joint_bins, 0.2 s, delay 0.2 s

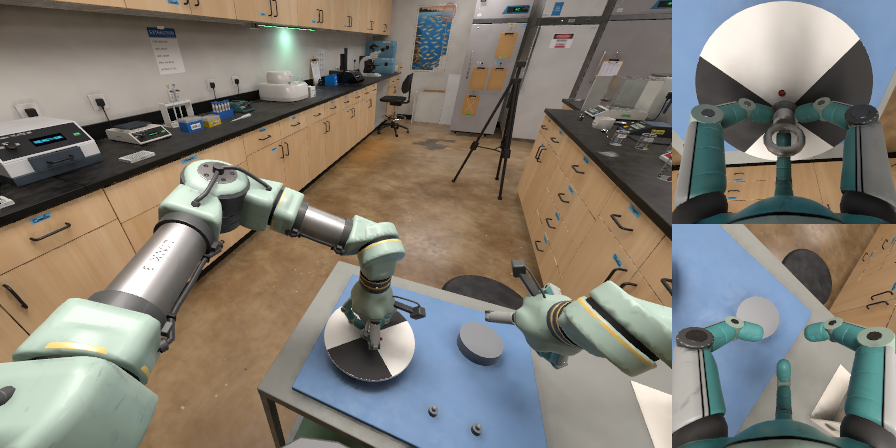R joints 87 43 -91 125 -161 96 -44, 549 -151 163, 64 8 -77, 19 -98 5, 49, tips 0 -33 134, 28 16 133, -28 16 133. L joints 99 26 -115 101 -109 81 -106, 489 116 63, 0 0 -100, -91 -41 0, 27, tips 0 22 132, 18 -11 132, -18 -11 132. Torso joints 322. Base. Camera 109 34 597, 77 33 -55, 39 -92 0

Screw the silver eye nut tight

128 128 128 128 128 128 128 89 128 128 128 128 128 128 128 128 128 122 130 137 128 120 137 208 48 128 128 128 128 128 128 128 128 128 128 128 128 128
